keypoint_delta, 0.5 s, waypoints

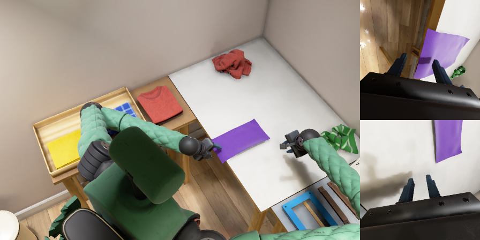R 439 1523 904, -20 91 38, -42 -42 80, 30. L 108 1616 940, 58 76 29, 68 -65 35, 64. Base. Camera 1620, -3 82 57, 100 4 0

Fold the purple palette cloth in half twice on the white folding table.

R501500501 L529505517494503500503495504 B500500500
